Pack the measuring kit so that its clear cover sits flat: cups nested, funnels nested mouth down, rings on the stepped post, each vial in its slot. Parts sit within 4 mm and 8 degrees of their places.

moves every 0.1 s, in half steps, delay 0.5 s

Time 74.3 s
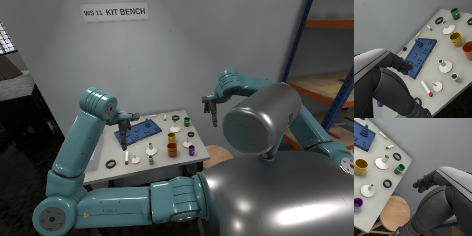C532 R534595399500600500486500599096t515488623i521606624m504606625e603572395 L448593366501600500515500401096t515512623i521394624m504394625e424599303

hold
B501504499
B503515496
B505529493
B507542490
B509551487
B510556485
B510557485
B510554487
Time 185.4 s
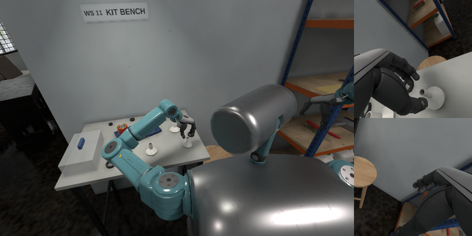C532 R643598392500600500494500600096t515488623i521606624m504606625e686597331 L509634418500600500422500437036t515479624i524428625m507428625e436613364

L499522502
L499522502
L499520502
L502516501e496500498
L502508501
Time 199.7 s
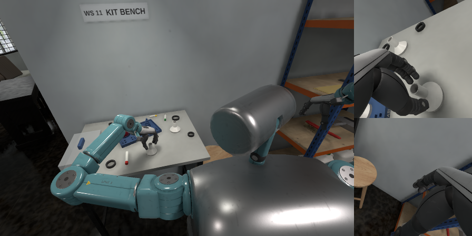C532 R643598392500600500494500600096t515488623i521606624m504606625e686598331 L460640407501600500441501419041t515481624i524425626m507425625e416606324

Lt500495500i500506500m500504500
Lt500496500i500506500m500504500
Lt500496500i500506500m500504501
Lt500495500i500506500m500504501
Lt500495500i500506500m500505500
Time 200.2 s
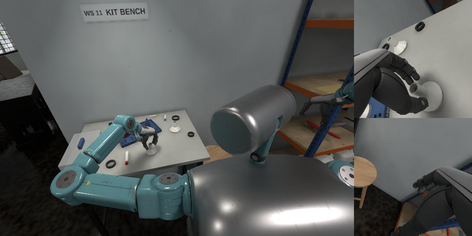C532 R643598392500600500494500600096t515488623i521606624m504606625e686598331 L460640407501600500441501419032t515477624i524430626m507428625e416606324

Lt500496500i500506500m500506500
Lt500500499i500502500m500506500
Li500501499m500506500
Lm500506500
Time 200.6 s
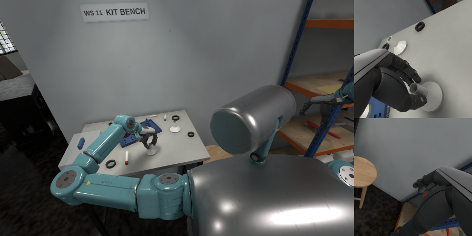C532 R643598392500600500494500600096t515488623i521606624m504606625e686598331 L460640407501600500441501419021t515472625i524437626m507433626e416606324

Lt500496499i499504499m499501499
Lt501491499i499506499m499501498
Lt500493499i499504499
L500494500
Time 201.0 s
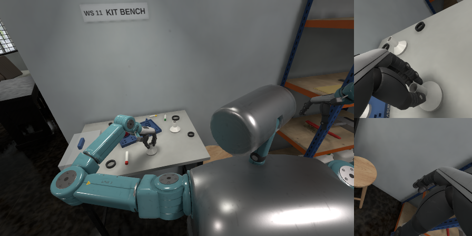C532 R643598392500600500494500600096t515488623i521606624m504606625e686598331 L460640407501600500441501419015t515470624i524441626m507440626e416606324

L500484500
L500470500
L498458499
L498448499e502488512
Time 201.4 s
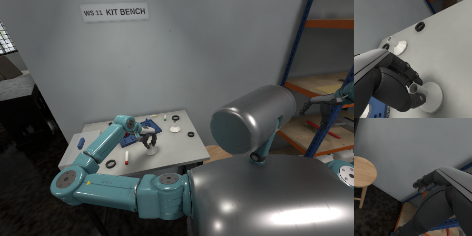C532 R643598392500600500494500600096t515488623i521606624m504606625e686598331 L460640407501600500441501419013t515470624i524443626m506441625e416606324

L500444500
L496442509500494500500
L488444523500486500500
L477456540500478500500
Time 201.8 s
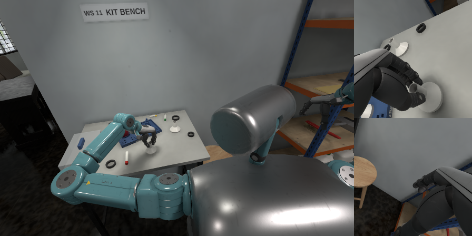C532 R643598392500600500494500600096t515488623i521606624m504606625e686598331 L459636407501600500441501419013t514470624i524442626m506441625e416606326

L466476551500470500500
L461492557500464500500
L460498559499462502500t501493499i499505499
L462500560501462503500
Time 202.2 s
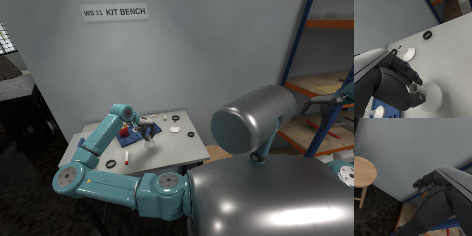C532 R643598392500600500494500600096t515488623i521606624m504606625e686598331 L459624409501600500443501418013t514470624i524442626m506441625e417604330

L462500560502462501500t501492498
L462500560502462501500e515492537
L461500562501462503500
L461500562501462503500t502493498i499506498
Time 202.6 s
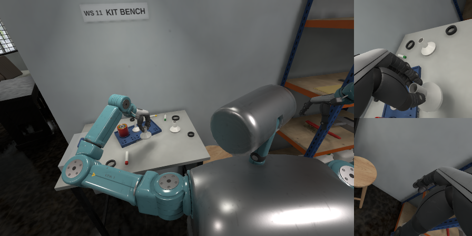C532 R643598392500600500494500600096t515488623i521606624m504606625e686598331 L451619420501600500464500407013t514470624i524442626m506441625e420604339

L462500560502462501500
L463498558502462501500
L462498560501464503500
L463504558501466503500
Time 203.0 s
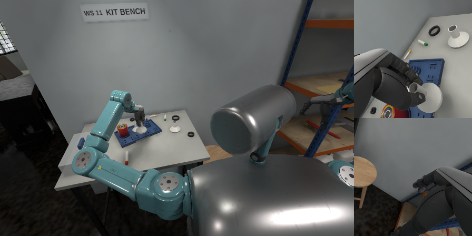C532 R643598392500600500494500600096t515488623i521606624m504606625e686598332 L443619432501600500491500400012t514469624i524442626m506441625e424603347

L466512551502468501500
L473522539502474501500
L483532525501484503500
L489534515501492503500t501494499m500502500
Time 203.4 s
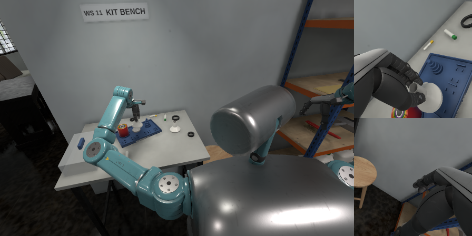C532 R643598392500600500494500600096t515488623i521606624m504606625e686598332 L435618445501600500518500402012t515469624i524442626m506441625e430601358

L495530507t501495499i499505498
L499524502
L501520498i499504499
L501514498
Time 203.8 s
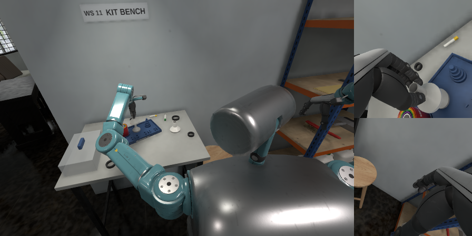C532 R643598392500600500494500600096t515488623i521606624m504606625e686598332 L429622455501600500539500408012t515469624i524442626m506441625e436601365

L500506500
hold
hold
hold
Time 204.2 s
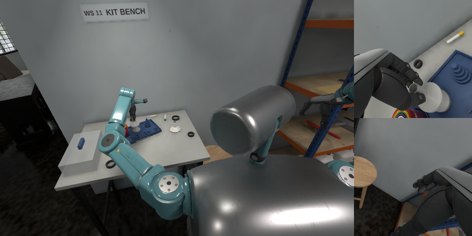C532 R643598392500600500494500600096t515488623i521606624m504606625e686598332 L428628456500600501540501409013t514470625i524443626m506441626e435603364

L500504500503500499500
L503506499
L501506498503500497500
L501504498503500497500
L501504498503500497500
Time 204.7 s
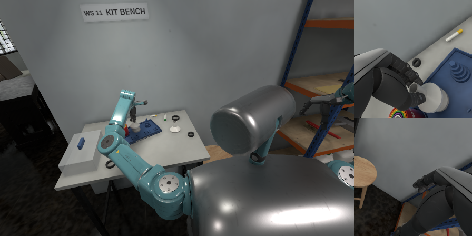C532 R643598392500600500494500600096t515488623i521606624m504606625e686598332 L428629456500600501540501409013t515470625i524443626m506441626e435604364

L502506501503500497500
L502504501
hold
hold
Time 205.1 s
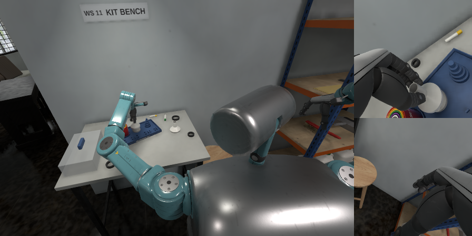C532 R643598392500600500494500600096t515488623i521606624m504606625e686598332 L428630456501600503540502409013t515470625i524443626m506441626e434605363

hold
L498502499
L498504499
L500508500
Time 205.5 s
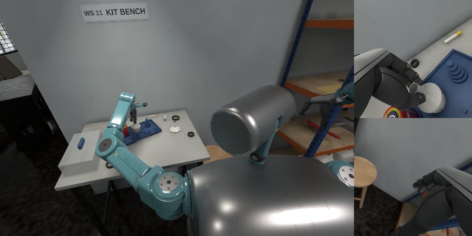C532 R643598392500600500494500600096t515488623i521606624m504606625e686598332 L429631456503600505540503409013t515470625i524443626m506441626e433606362

L500510500
L500510500
L499512502
L499512502
L502512501e497498497
L500512500
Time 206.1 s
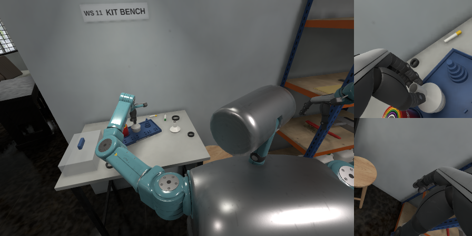C532 R643598392500600500494500600096t515488623i521606624m504606625e686598332 L429632456503600505540503409013t515470625i524443626m506441626e433607362

L500512500
L500512500
L500510500
hold
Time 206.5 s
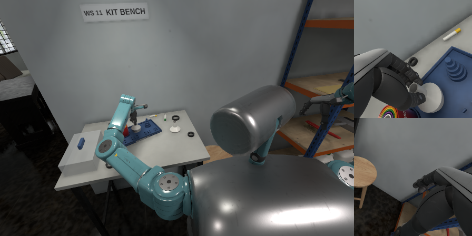C532 R643598392500600500494500600096t515488623i521606624m504606625e686598332 L428635456503600505540503409013t515470625i524443626m506441626e433607361

L500502500
hold
hold
Lt500497499i500502499m500501499
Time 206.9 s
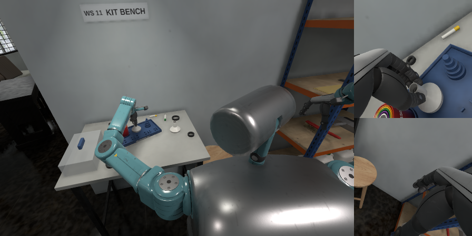C532 R643598392500600500494500600096t515488623i521606624m504606625e686598332 L428637456503600505541503409013t515470625i524443626m506441626e432608361

Lt501500500i500501500m500501500
Lt500501500i500499500m500499500
Lt500502500i500498500m500498500
Lt500502500i500497500m500497500
Lt500503500i500497500m500496500
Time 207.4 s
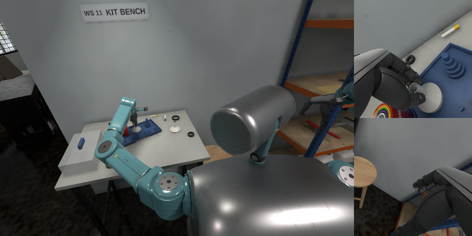C532 R643598392500600500494500600096t515488623i521606624m504606625e686598332 L428638456503600505540503409013t514470625i524443626m506441626e432608361

Lt500507500i499489500m500491500
Lt501511500i499485500m500487500
Li500486500m500488500
Lt500505500i500493499
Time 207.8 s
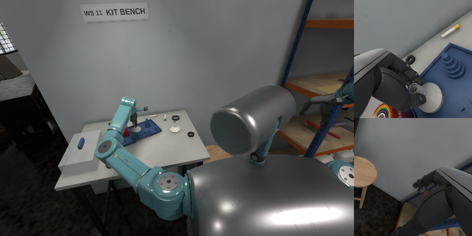C532 R643598392500600500494500600096t515488623i521606624m504606625e686598332 L428637456503600505540503409017t514472625i524440626m506439626e432608361

Lt500501500
hold
hold
hold
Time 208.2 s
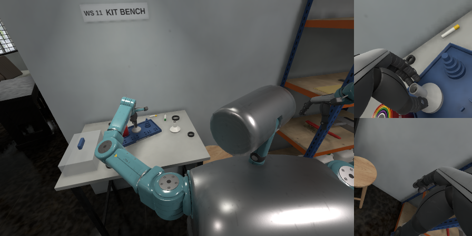C532 R643598392500600500494500600096t515488623i521606624m504606625e686598332 L428637456503600505540503409040t515482625i523426626m506426626e432608361

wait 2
L501490498
L501478498497500501500
L500462500
L503454503497502503500t500502500i500498500m500498500
L516450502497508503500
L539454501495514502500
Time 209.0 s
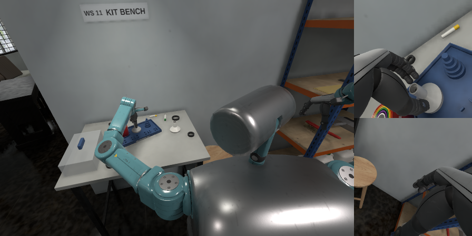C532 R643598392500600500494500600096t515488623i521606624m504606625e686598332 L428637456503600505540503409044t515483625i523424625m506423626e432608361

L563470500497524503500
L582488501499532502500
L591498501500534500500
L593500500498536499500e510500508
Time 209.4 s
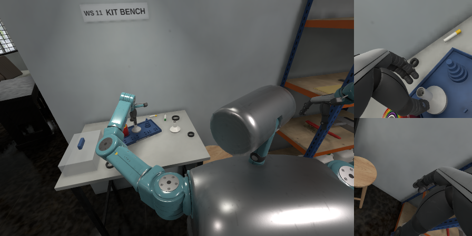C532 R643598392500600500494500600096t515488623i521606624m504606625e686598332 L429629456501600503539502408046t515483625i523423625m506422626e434603364

L593500500498538499500
L592498502500536500500
L590500503501536498500
L590500503501536498500
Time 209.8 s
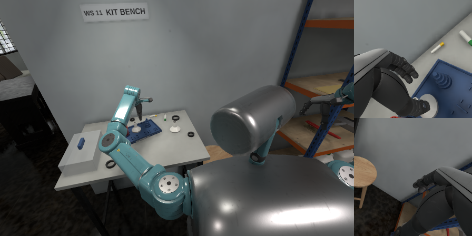C532 R643598392500600500494500600096t515488623i521606624m504606625e686598332 L443624456500600501521501402047t515484625i524422625m506421626e436603366

L591500501498536499500
L591502501500536500500
L582506500500534500500
L570512499500528500500e524502516
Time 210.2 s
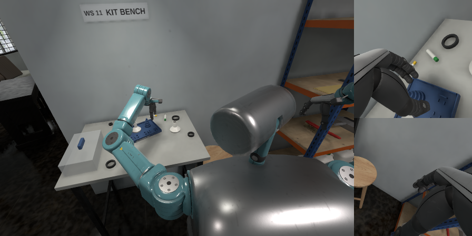C532 R643598392500600500494500600096t515488623i521606624m504606625e686598332 L463624456500600501494501400047t515484625i524422625m506421626e440603369

L548524500500520500500
L528534501501512498500
L511536500
L504526502
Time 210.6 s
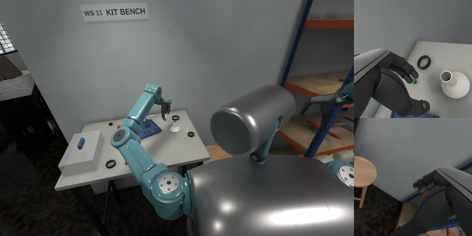C532 R643598392500600500494500600096t515488623i521606624m504606625e686598332 L483624457500600501468501405047t515484625i524422625m506421626e446604374

L500512500
L500504500
hold
hold
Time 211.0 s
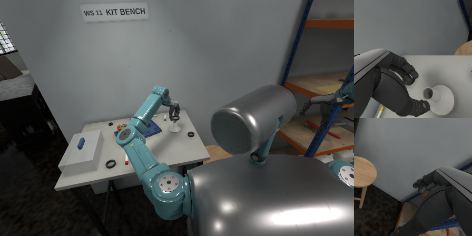C532 R643598392500600500494500600096t515488623i521606624m504606625e686598331 L492630456500600501456501410048t515484625i524422625m506421626e448607375

L500508500
L497514501
L497516501
L498516499
L499518497
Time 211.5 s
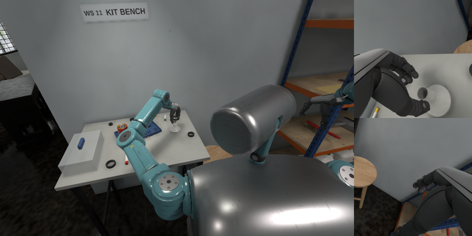C532 R643598392500600500494500600096t515488623i521606624m504606625e686598331 L492632457501600501456501410048t515484625i524422625m506421626e448608375

L499520497
L498518499
L497512501
L499506502
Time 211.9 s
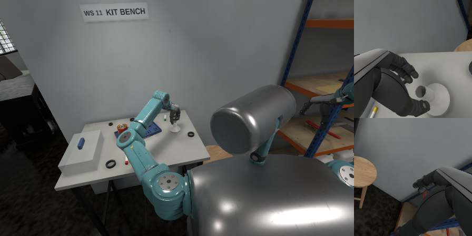C532 R643598392500600500494500600096t515488623i521606624m504606625e686598331 L492635457501600501456501410048t515484625i524422625m506421626e448610375

hold
hold
Lt500496500i500502500m500504500
Lt500494500i500505500m500506500
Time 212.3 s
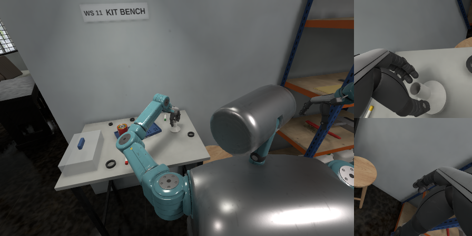C532 R643598392500600500494500600096t515488623i521606624m504606625e686598331 L491639456501600501456501410048t515484625i524422625m506421626e447612374

hold
Lt500495499i500505500m500506499
Lt500495499i500504500m500506499
Lt500496500i500504500m500505500
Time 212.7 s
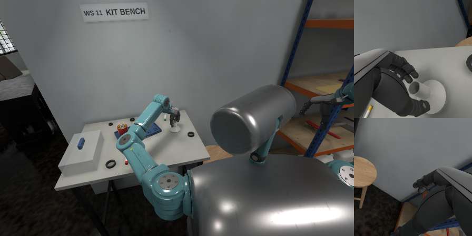C532 R643598392500600500494500600096t515488623i521606624m504606625e686598331 L491639457501600501456501410046t515484625i523423625m506422626e447612374

Lt500497500i500504500m500504500
Lt500497500i500504500m500504500
Lt500496500i500504500m500505500
Li500504500m500505500
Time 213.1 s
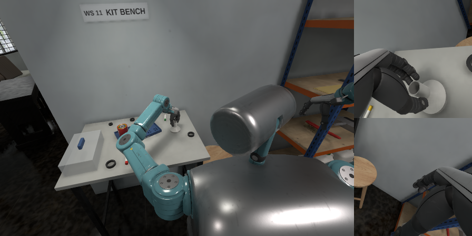C532 R643598392500600500494500600096t515488623i521606624m504606625e686598331 L491639456501600501456501410032t515477624i523429625m506430625e447612374

Lt500496500i500505500m500505500
Lt500501500i500505500m501500500
Lt500498500i500501500m500501500
Lt500494498i500501499m500502498
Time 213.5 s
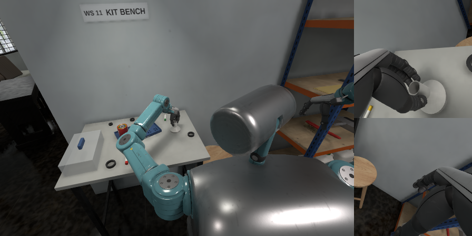C532 R643598392500600500494500600096t515488623i521606624m504606625e686598331 L491639456501600501456501410023t515473624i523434625m506436625e447612374

Li500500499m500502499
Lt500494499i500502499m500503499
hold
Lm500504499
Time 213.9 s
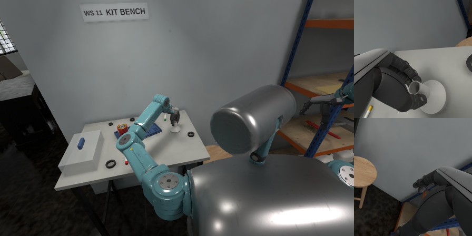C532 R643598392500600500494500600096t515488623i521606624m504606625e686598331 L491639456501600501456501410021t515473625i524437626m507437626e447612374

L500490500
L500478500
L502464501t501494499
L501452503
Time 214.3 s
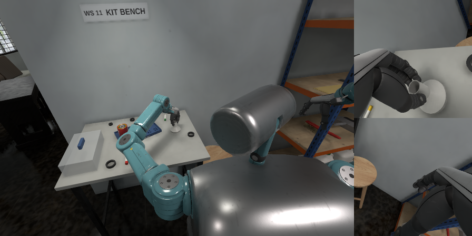C532 R643598392500600500494500600096t515488623i521606624m504606625e686598331 L491639456501600501456501410019t515472624i524436625m507438625e447612374

L502446501
L500444500i499503500
L489444500500496500500
L477444499498492499500
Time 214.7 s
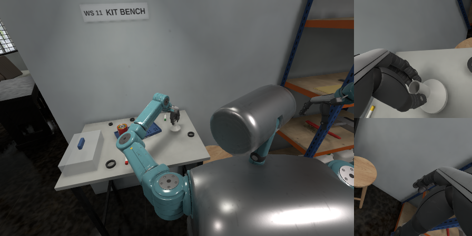C532 R643598392500600500494500600096t515488623i521606624m504606625e686598331 L491635457501600501456501410019t515472625i524436625m507438625e448610375

L455456499500482500500t500493498e487470490
L435474499500472500500
L418490499500468500500
L411498500501466498500
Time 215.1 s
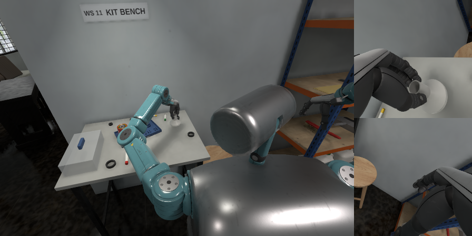C532 R643598392500600500494500600096t515488623i521606624m504606625e686598331 L490623457501600501457501410019t516472625i524436626m507438625e449604376

L409500499501464498500
L409500499500462500500
L409500499500462500500
L409500499502464501500
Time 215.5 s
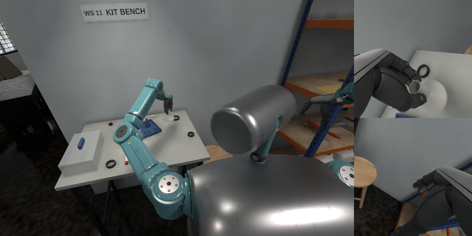C532 R643598392500600500494500600096t515488623i521606624m504606625e686598331 L478617456501600500474501404019t516471624i524436626m507438625e445600373

L409502499503464499500e480492481
L410502497503464499500
L415502497502466501500
L425506499500468500500
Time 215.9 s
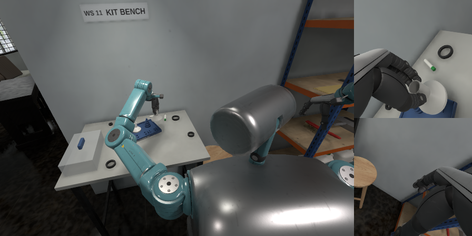C532 R643598392500600500494500600096t515488623i521606624m504606625e686598331 L458617456502600501501501400019t516471624i524436626m507438625e440600369

L440514499500476500500
L458520498502484501500
L477528499502490501500
L489532500
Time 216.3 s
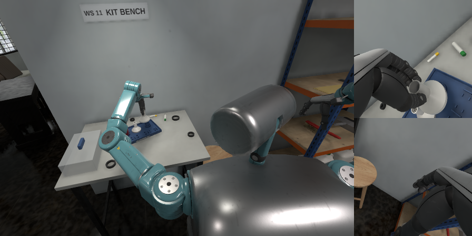C532 R643598392500600500494500600096t515488623i521606624m504606625e686598331 L439617456502600503527502404019t516471624i524436626m507438625e436599365

L497528501500498500500
L497522501
L500518500
L501516498
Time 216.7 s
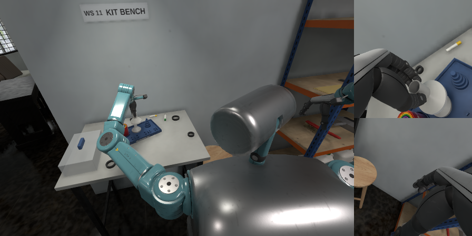C532 R643598392500600500494500600096t515488623i521606624m504606625e686598331 L429621456502600504540503408019t516471624i524436626m507438625e435600364

L501510498
L500504500
hold
hold
